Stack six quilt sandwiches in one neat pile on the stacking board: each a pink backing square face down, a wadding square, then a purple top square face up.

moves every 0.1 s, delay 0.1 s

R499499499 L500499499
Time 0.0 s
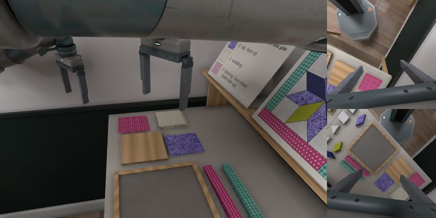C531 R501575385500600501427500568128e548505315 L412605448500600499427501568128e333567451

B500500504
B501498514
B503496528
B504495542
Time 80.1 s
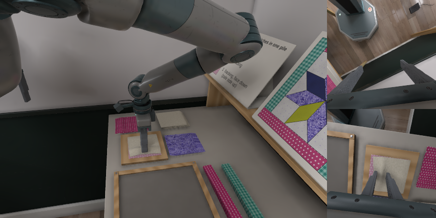C531 R482646416501600500483500599030e546531386 L350605442500600499401501516128e282567401

hold
R500499499
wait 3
R500500499
hold
R501501499
R500501499
R500501499
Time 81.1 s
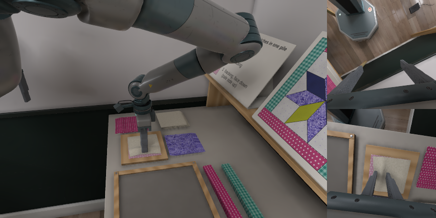C531 R482646416501600500483500599030e546531386 L350605442500600499401501516128e282567401

hold
R500500499
R500500499
R500501499
hold
R500499499
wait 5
R500499498500500500505
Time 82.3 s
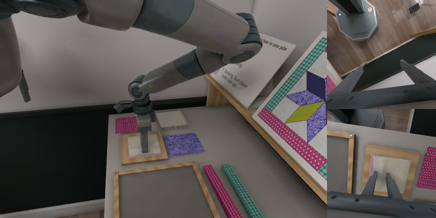C531 R482647416501600500483500599030e546531386 L350605442500600499401501516128e282567401

R500499497500500500510
R500499496
R501499495500500500504
R501499495
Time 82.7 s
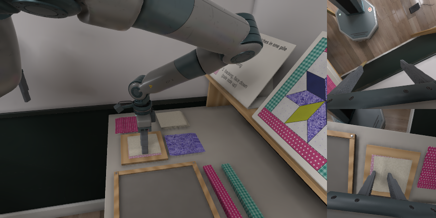C531 R482647416501600500483500599044e546531386 L350605442500600499401501516128e282567401

hold
R500497497
R499494498
R499487498
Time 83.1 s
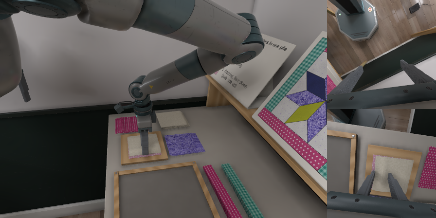C531 R483646415501600500483500599044e547531385 L350605442500600499401501516128e282567401

R499482497500500500505
R500484498
R500490498500500500497
hold
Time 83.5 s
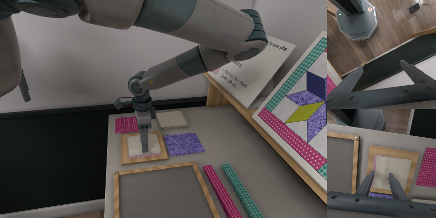C531 R482642414501600500483500599046e548529384 L350604442500600499401501516128e282567401

hold
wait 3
R499500504501500500537
R498500509501500500540
R497502513501500500540
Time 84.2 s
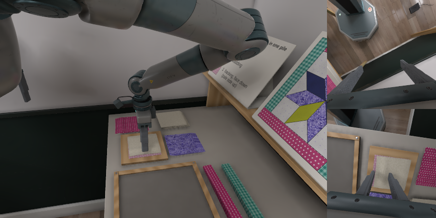C531 R482641415501600500483500599070e548529385 L350604442500600499401501516128e282567401

R497503514501500501540
R497505513500500501532
R498507511
R498509509500500500500
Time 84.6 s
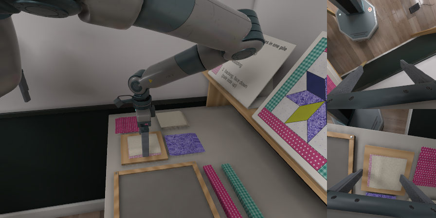C531 R482643419500600501483499599127e546529387 L350605442500600499401501516128e282567401

R499510506
hold
R500504501
hold
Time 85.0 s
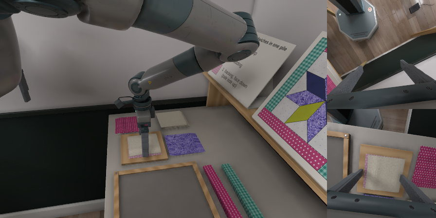C531 R481646421500600501483499599127e545531388 L350605442500600499401501516128e282567401

R500500500
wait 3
R500500499
hold
R500501499
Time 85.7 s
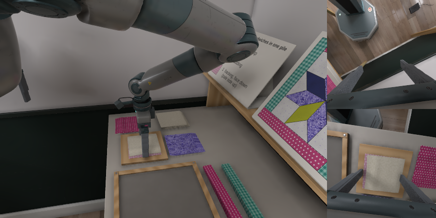C531 R481646422500600501483499599127e544531388 L350605442500600499401501516128e282567401

hold
hold
R499500500
hold
hold
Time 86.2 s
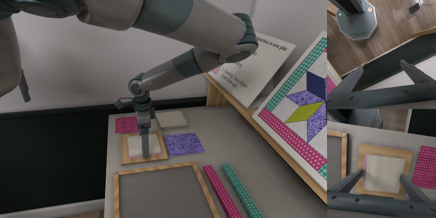C531 R481647422500600501483499599127e544531388 L350605442500600499401501516128e282567401

R500500499
hold
R500501499
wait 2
R500501499
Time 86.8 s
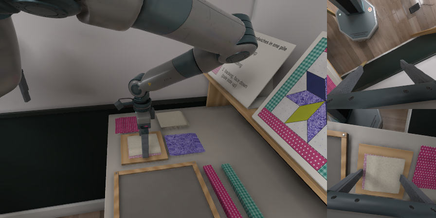C531 R481647422500600501483499599127e544532388 L350605442500600499401501516128e282567401

hold
hold
R500499499
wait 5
R500500500500500500497
hold
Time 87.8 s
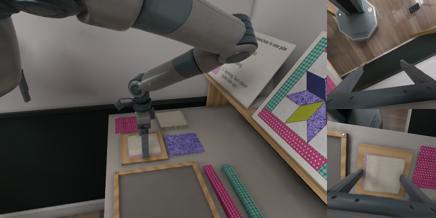C531 R481647422500600501483499599127e544532388 L350605442500600499401501516128e282567401

hold
R500500499501500500500
R500500498
R501500497
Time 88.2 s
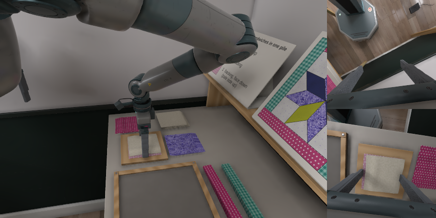C531 R481647422500600502483498599124e544532388 L350605442500600499401501516128e282567401

hold
hold
R500500498500500500495
hold
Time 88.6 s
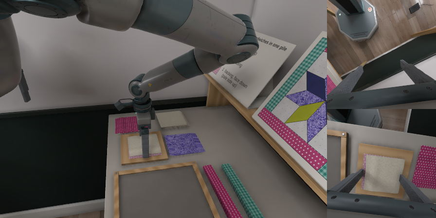C531 R481647422500600502483498599120e545532388 L350605442500600499401501516128e282567401

hold
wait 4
R500498498
R500494498
R499487498
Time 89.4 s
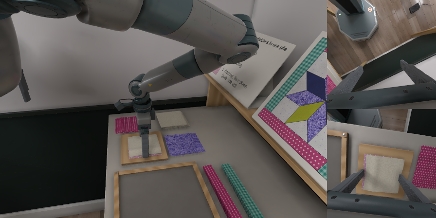C531 R481647421500600502483498599119e545532387 L350605442500600499401501516128e282567401

R499480499499500500500
R499481500
hold
hold
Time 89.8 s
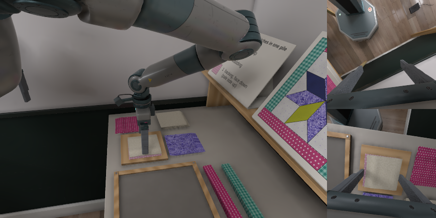C531 R481642421500600501483499599119e546529387 L350604442500600499401501516128e282567401

hold
hold
R514498499500500500471
R528497499500500499460
R544497499500501499460
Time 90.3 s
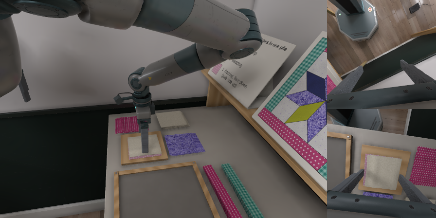C531 R483641421500600501483499599104e548528386 L349605442500600499401501516128e282567401

R553497499500501499465
R562498498e522481471
R567500498500500500500
R569506498
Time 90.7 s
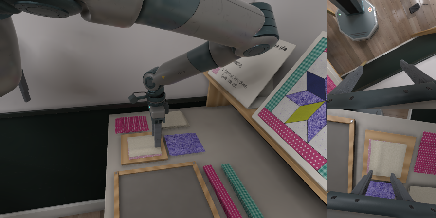C531 R500641421501600501484500599054e554522377 L350605442500600499401501516128e282567401

R567511498
R552518498
R535521498
R517516499
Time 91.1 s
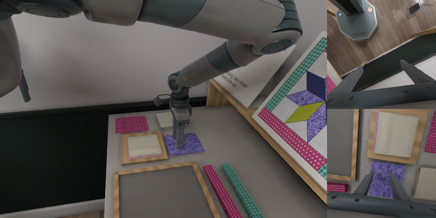C531 R519645421500600500484500599054e558521370 L350604442500600499401501516128e282567401

R507509499
hold
hold
hold
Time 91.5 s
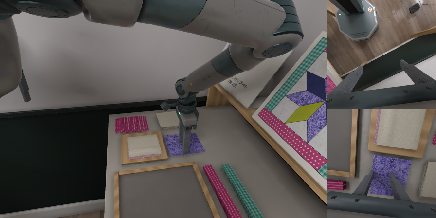C531 R522648421501600501484500599054e558522369 L350604442500600499401501516128e282567401

hold
hold
R499499500
R498499500
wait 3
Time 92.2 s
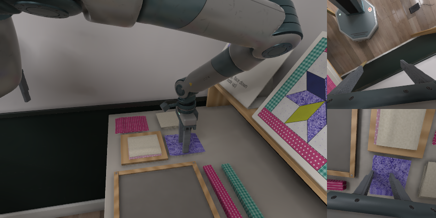C531 R522648421501600501484499599054e558522370 L350604442500600499401500516128e282567401

hold
hold
hold
R500500499
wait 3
R499500500
hold
hold
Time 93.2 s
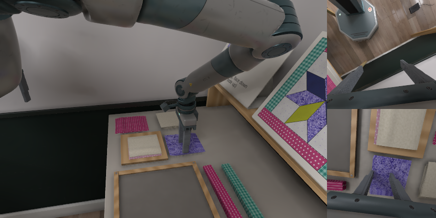C531 R522649421501600501484499599054e558523370 L350604442500600499401500516128e282567401

hold
R500500499
hold
R499501499
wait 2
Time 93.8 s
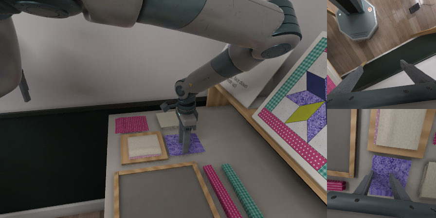C531 R522649421501600501484499599054e557523370 L350604442500600499401500516128e282567401

hold
hold
R499500499
hold
hold
R499499499
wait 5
R500499499500500500490
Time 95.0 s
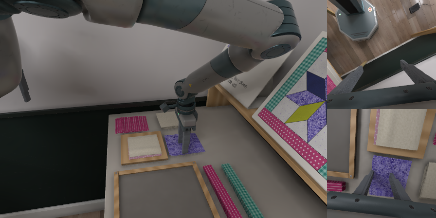C531 R522649421501600501484499599054e557523370 L350604442500600499401501516128e282567401

R500499499500500500490
hold
hold
R500499500500500500492
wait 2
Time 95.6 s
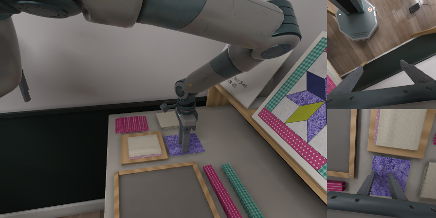C531 R522649421501600501484500599044e557523370 L350604442500600499401501516128e282567401

R499499499
hold
hold
R499499499500500500490
R499499499500500500490
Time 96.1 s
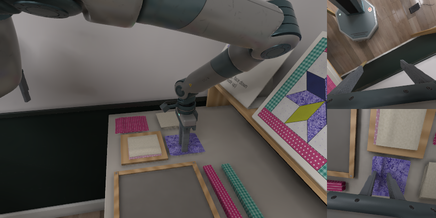C531 R522649421501600501484500599026e557523370 L350604442500600499401500516128e282567401

R500499499500500500503
hold
R500499499500500500490
hold
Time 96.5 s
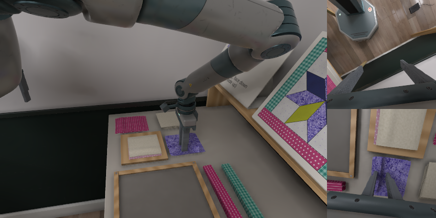C531 R522649421501600500484500599027e557523370 L350604442500600499401500516128e282567401

hold
hold
R499499500500500500491
hold
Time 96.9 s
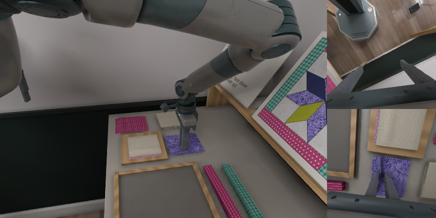C531 R522649421500600500484500599010e557523370 L350604442500600499401500516128e282567401

hold
hold
R500499499500500500495
R500499499500500500495
hold
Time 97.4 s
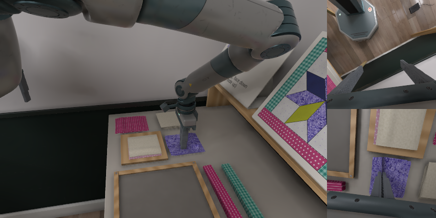C531 R522649421500600500484500599002e557523370 L350604442500600499401500516128e282567401

hold
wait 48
R500491500
R500481500
R500471502
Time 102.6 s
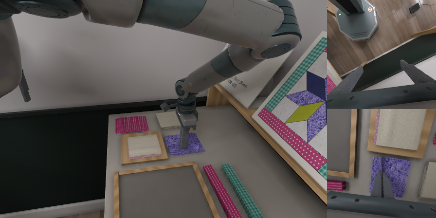C531 R522647421500600500484500599002e558522370 L350605442500600499401500516128e282567401

R500464502500501500500
R499460504
R498458506
R497459509
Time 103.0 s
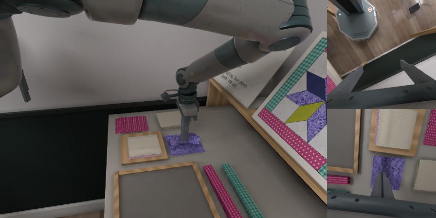C531 R522636423500600500485500599002e560516367 L350604442500600499401500516128e282567401

R497460511
R497464512
R498468510e501485504
R499478507
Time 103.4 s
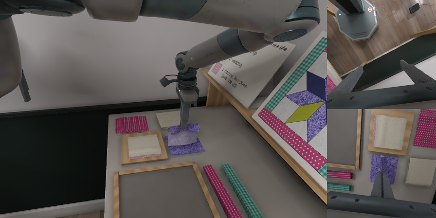C531 R521624427500600500485500599002e561512366 L350605442500600499401500516128e282567401

hold
hold
hold
hold
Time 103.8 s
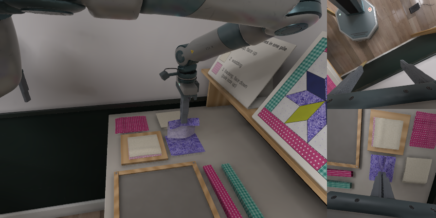C531 R521621428500600500485500599002e562510366 L350604442500600499401500516128e282567401

hold
hold
hold
hold
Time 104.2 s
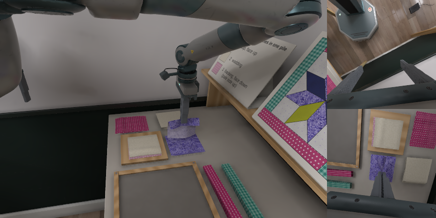C531 R521621428500600500485500599002e562510366 L350604442500600499401500516128e282567401

hold
hold
hold
hold
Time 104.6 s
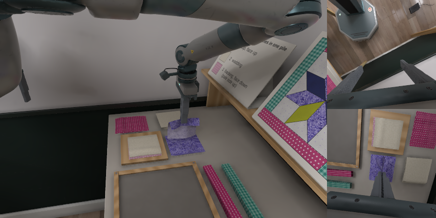C531 R521621428500600500485500599002e562510366 L350604442500600499401500516128e282567401

hold
hold
hold
hold
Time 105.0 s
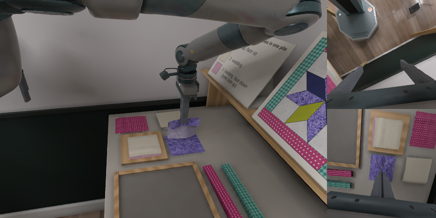C531 R521621428500600500485500599002e562510366 L350604442500600499401500516128e282567401

hold
R490497505
R481495511
R470493517500499500500
R463492519
R457492519
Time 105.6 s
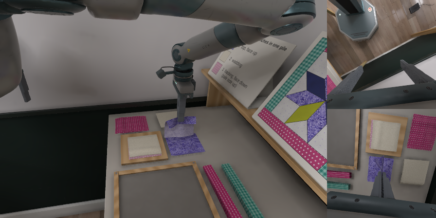C531 R516620431500600500484500599002e559511372 L350604442500600499401500516128e282567401

R453493518
R448495516e478505540
R444498513
R439500510
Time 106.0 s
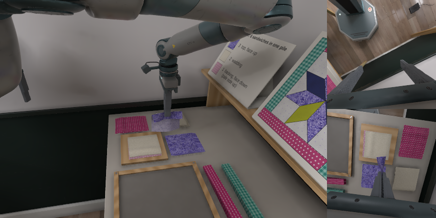C531 R501619437500600500484500599002e553512384 L350604442500600499401500516128e282567401

R438502507
R446504504
R460508501
R477516497
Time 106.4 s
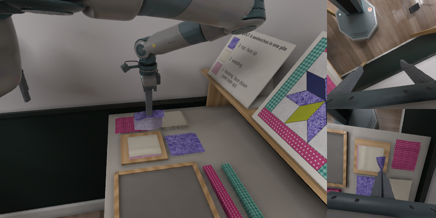C531 R483620439501600500484500599002e545516395 L349605442500600499401500516128e282567401

R490523493
R498527487499499500500e494514503
R502527481497499500500
R504526476493500499500
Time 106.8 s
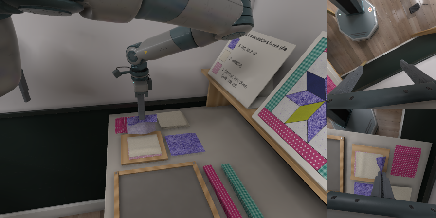C531 R479627437501600499484501599002e542521396 L350605442500600499401501516128e282567401

R505525472490500498500
R505524469488500498500
R505523468488500498500
R504522470490500498500
